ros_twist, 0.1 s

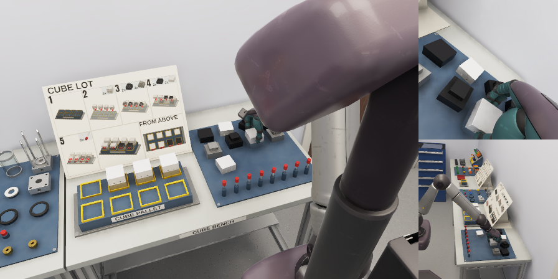R 611 -73 848, 0 0 -100, 100 0 0, 44, tips 15 18 124, 24 77 125, 7 77 125, -10 40 59, -21 40 54. Base. Camera -199 336 1602, 72 -22 -65, -31 -95 -2

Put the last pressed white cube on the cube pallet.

twist: {linear: {x: -0.009, y: -0.001, z: 0.023}, angular: {x: 0.00, y: 0.00, z: 0.00}}
gripper: {position: 0.029}
thumb: {thumb_x: -0.010, thumb_y: -0.040, thumb_z: 0.020}
index: {index_x: -0.002, index_y: 0.021, index_z: 0.010}
middle: {middle_x: -0.008, middle_y: 0.021, middle_z: 0.010}
ring: {ring_x: 0.009, ring_y: 0.009, ring_z: -0.007}
little: {little_x: -0.003, little_y: 0.008, little_z: -0.012}
cmd_vel: {linear: {x: 0.000, y: 0.000}, angular: {z: 0.00}}
